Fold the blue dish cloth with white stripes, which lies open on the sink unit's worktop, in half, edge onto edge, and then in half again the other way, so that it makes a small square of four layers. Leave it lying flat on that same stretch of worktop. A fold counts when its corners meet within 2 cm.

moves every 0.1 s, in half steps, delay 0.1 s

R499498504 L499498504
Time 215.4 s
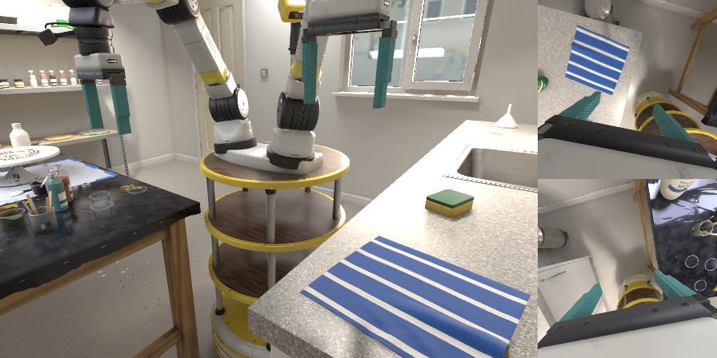C519 R416535420500600500421500562110e438457506 L532518380500600500421500562110e539448468

R512498495496494499500 L503500503500494500500
R532500485492486499495 L508504502500484500495
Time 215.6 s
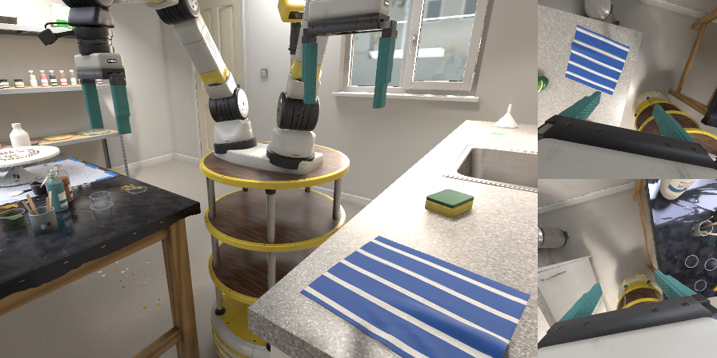C519 R417535420500600499420501560110e438457506 L533518380500600500420500560110e539448468

R558500470484474499500 L513510504500472500500
R582500453475462498495 L522516505500460500490
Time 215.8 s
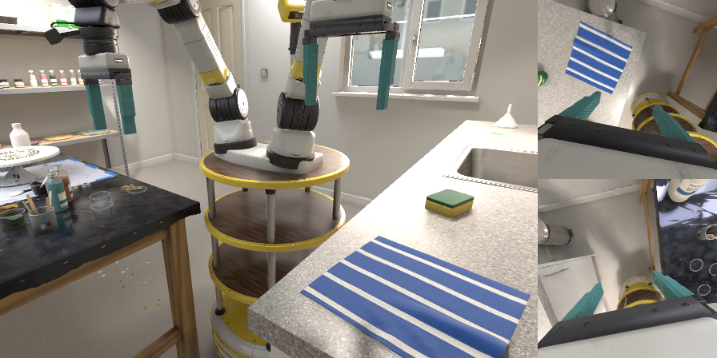C519 R423535416501600494415504552105e439456507 L534519380500600500414500552110e540448468

R598502443471454499500 L526520504498452499500
R605504439469452499495 L527524502498450499486
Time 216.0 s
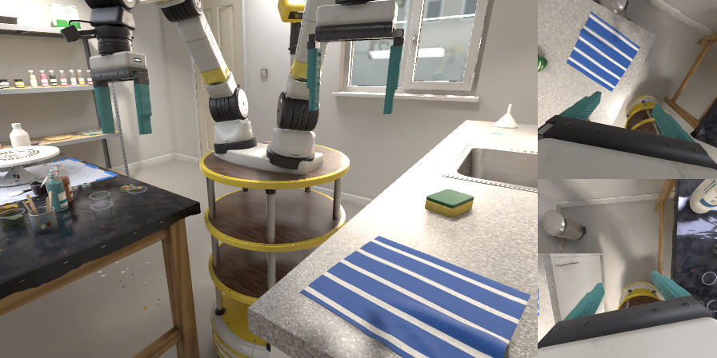C519 R434535409503599483407509536100e441455508 L537522380500600500406500535100e540448469

R608508438470450497500 L527526502500448500500
R607510435470450497494 L526530504500448500494
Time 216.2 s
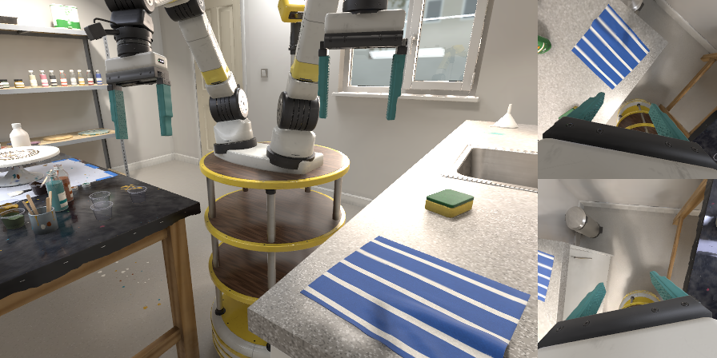C519 R446536402508596474402512516095e442455507 L540525380500600500401500516095e540448468

R607514433470452497500 L524532503500448500500
R610516432470452497492 L526534504500448500492
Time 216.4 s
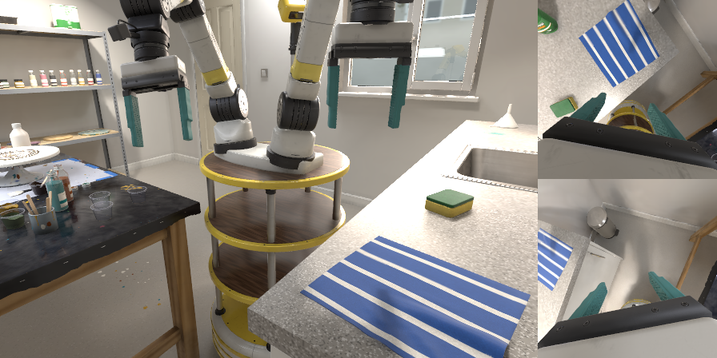C519 R457538394514593465401514497089e443457504 L543529380500600500400500496089e540449468

R610520430469450499500 L527538502500450500500
R610522430469452499491 L527540502500452500491
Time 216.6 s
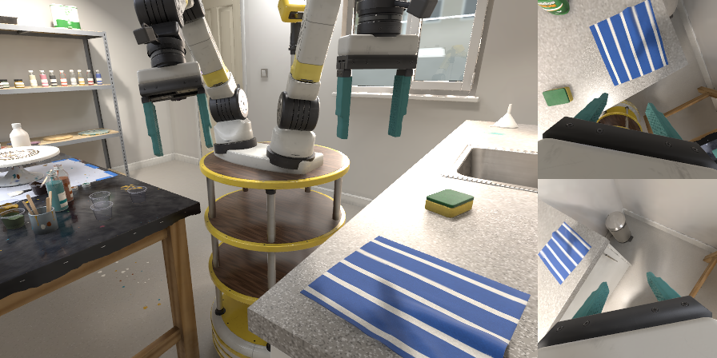C519 R470540386522588458404512476081e443460500 L546533380500600500403500476081e541449467

R608526430472456497500 L524546503500454500500
R607532429472458495489 L522550503498456499489
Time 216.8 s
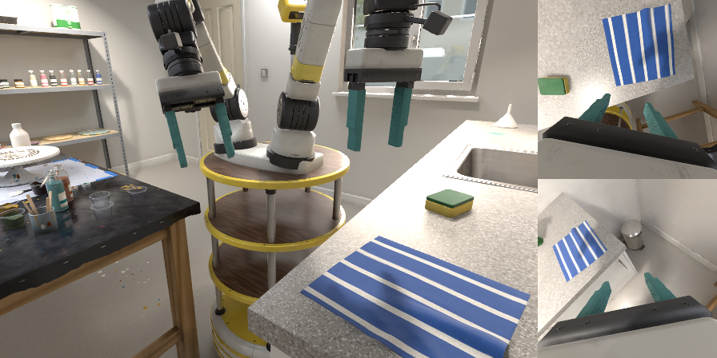C519 R482543378530584454409509459072e443465493 L549539380500600500409500459072e541450465

R605538427474462496500 L520554504498460499500
R601542427478466497487 L518556504500464500487
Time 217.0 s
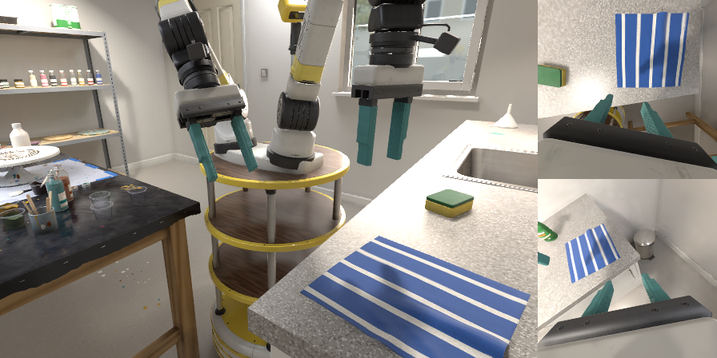C519 R493547369538579451417506445061e444473485 L551545380500600500416500445061e542451464

R600546431482472498500 L516564503500472500500
R595552432486480498489 L510570503500480500489
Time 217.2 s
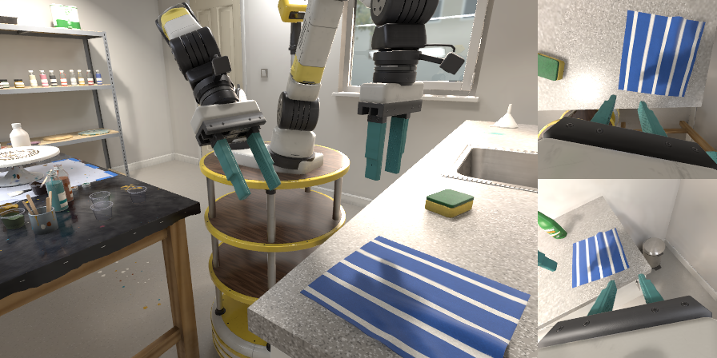C519 R504552361543575451423502436048e448483477 L553552380500600500423500436048e542452461

R585556437490488499500 L505570504500486500500
R568562446496494499493 L501570503498494499493
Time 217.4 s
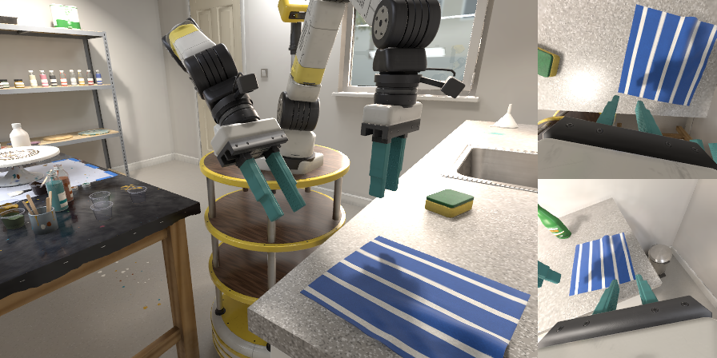C519 R514559353546574451427500432037e454494470 L553560380499600501427500431037e542454458

R546556460498498499500 L501558504
R527546475 L501542504
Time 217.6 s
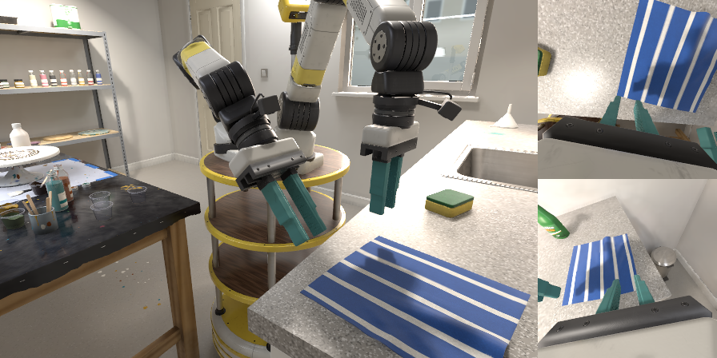C519 R520565348547574451428500431030e461503465 L554568380500600500428500431030e542455456

R512528487 L499524504500500500500
R504512495 L499510504
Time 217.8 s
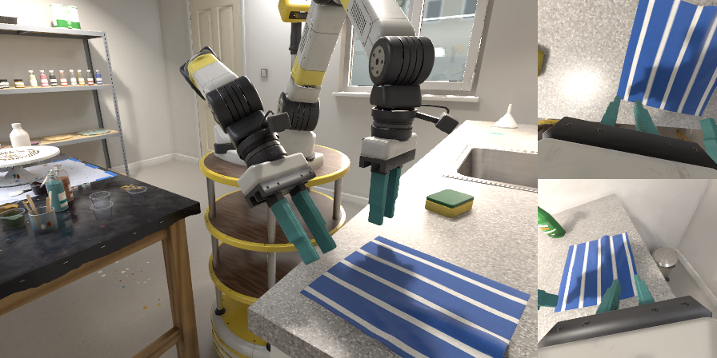C519 R521569346547573451428500431030e463507464 L554571380500600500428500431030e543456455

R500502500 L499502502
hold
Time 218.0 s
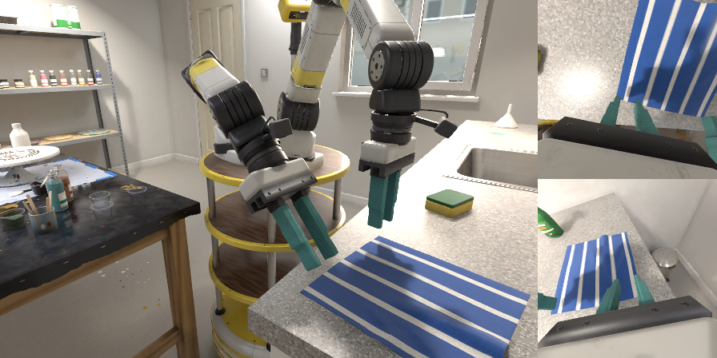C519 R521569346547573451428500431030e464508463 L554571380500600500428500431030e543457454

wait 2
R501498504
L499496504
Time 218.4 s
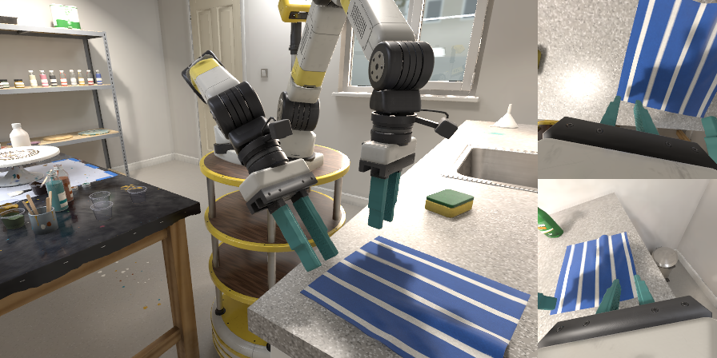C519 R522570346547573451428500431030e464508463 L554571380500600500428500431030e543457454

R500496506 L498496506
R499496508 L500496506
hold
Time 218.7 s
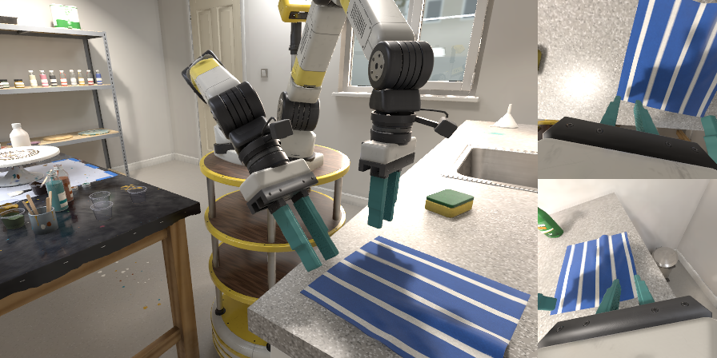C519 R522570346547573451428500431030e463507464 L553571380500600500428500431030e543456455

hold
hold
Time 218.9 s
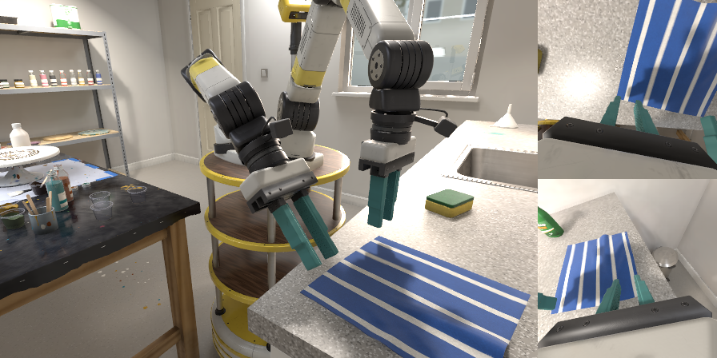C519 R522570346547573451428500431030e463507464 L554571380500600500428500431030e543456455

R499516508500502500500 L499518504500502500500e508510488
R501536511500504500500 L499536504
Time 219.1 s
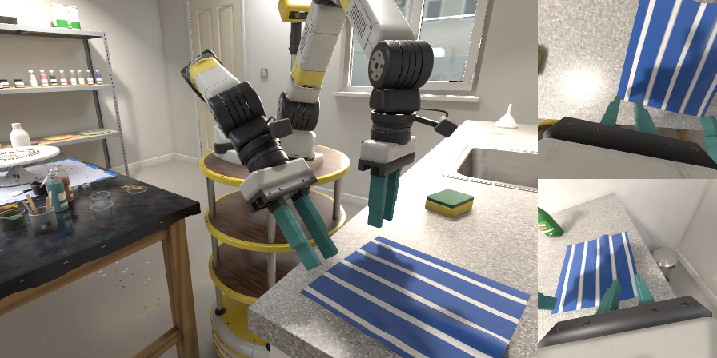C519 R522571347547573451427500431030e463507464 L553573380500600500427500432030e543457454

R499538508 L499538502500502500500
R500532506 L499532502
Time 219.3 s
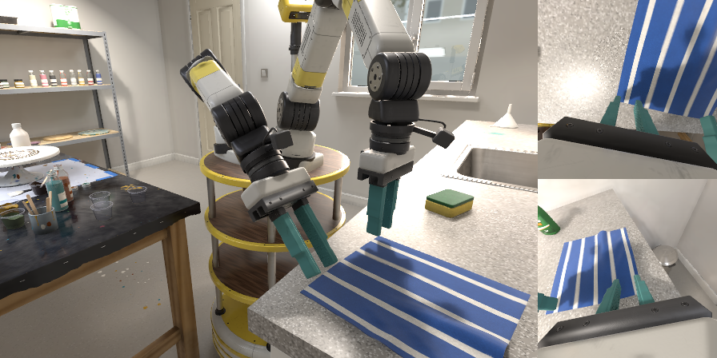C519 R522576347546573450427500432030e462508464 L553577380500600500427500432030e544459452

R499526504 L499528504
R500524506500500500490 L499522504498500499490
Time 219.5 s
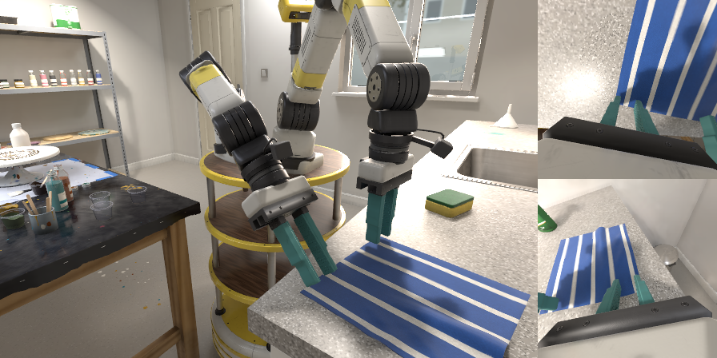C519 R522579347546573450427500432030e462509463 L553581380500600500426500432030e544460451

R500512506 L497512501
R503504509500500500481 L496502499500500500481
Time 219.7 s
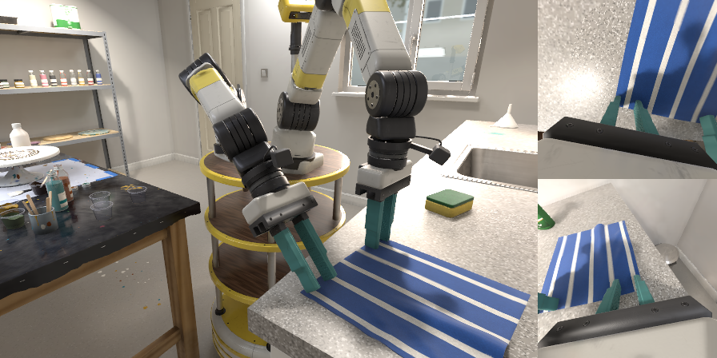C519 R522580348546573450426500432030e462509463 L553582380500600500427500432030e544460450

R505504510 L493502496
R507504511500500500490 L491502495500500500490
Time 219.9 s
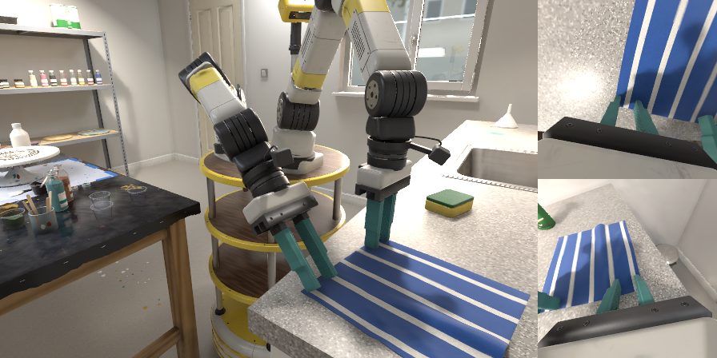C519 R523580348546573450426500432012e462509463 L553582379500600500427500432016e544461449

R505504510500500500494 L492502498500500500492
R505504510502500501494 L494502498500500500495
